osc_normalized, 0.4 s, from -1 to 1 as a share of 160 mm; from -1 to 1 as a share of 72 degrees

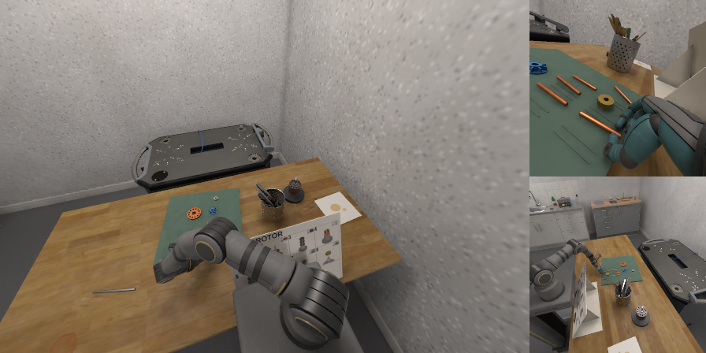R 400 277 14, 43 -5 -90, 0 -100 6, 5, tips 15 27 91, 15 52 92, 6 36 63. Base. Camera 17 136 817, 67 -21 -71, -30 -95 0

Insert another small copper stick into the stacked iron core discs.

[0.000, 0.000, 0.000, 0.000, 0.000, 0.000, 0.99, 0.000, 0.034, 0.000, 0.001, -0.031, -0.002, 0.000, 0.000, 0.000, 0.000, 0.000, 0.000]
